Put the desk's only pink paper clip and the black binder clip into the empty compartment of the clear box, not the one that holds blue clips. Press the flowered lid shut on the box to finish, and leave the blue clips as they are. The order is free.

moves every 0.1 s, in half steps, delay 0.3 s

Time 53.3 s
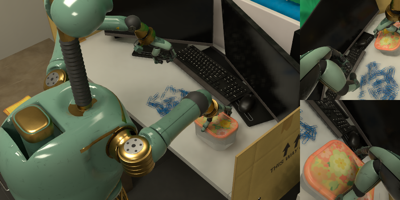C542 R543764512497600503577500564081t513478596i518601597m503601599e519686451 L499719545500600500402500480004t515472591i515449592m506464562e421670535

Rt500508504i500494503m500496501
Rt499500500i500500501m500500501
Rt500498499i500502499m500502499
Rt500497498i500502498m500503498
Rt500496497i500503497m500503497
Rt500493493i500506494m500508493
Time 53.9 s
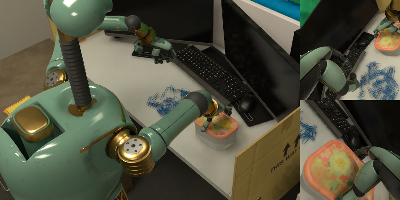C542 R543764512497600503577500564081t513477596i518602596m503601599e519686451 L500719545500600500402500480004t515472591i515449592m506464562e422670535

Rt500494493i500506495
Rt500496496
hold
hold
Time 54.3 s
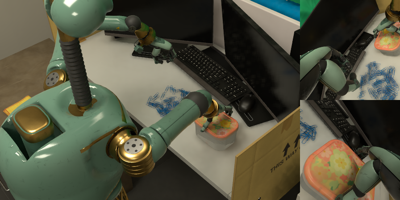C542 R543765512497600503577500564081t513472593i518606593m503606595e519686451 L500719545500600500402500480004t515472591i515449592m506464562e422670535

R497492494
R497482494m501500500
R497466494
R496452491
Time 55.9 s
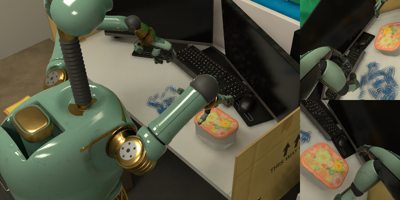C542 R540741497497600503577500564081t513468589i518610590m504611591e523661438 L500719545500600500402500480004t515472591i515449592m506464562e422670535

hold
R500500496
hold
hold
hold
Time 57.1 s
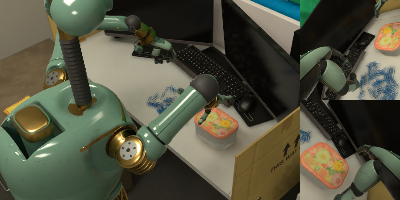C542 R540741497497600503577500564081t513468589i518610590m504611591e523661438 L500719545500600500402500480004t515472591i515449592m506464562e422670535

done
